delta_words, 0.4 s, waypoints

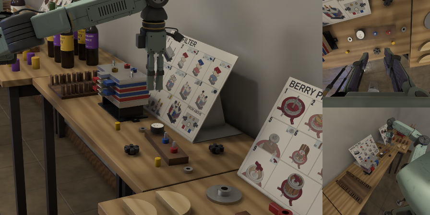R -12 434 1406, 0 100 0, 27 0 -96, 42. Base. Camera 655, 1 34 94, 100 -3 0

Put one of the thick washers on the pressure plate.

R up 1 B536447500
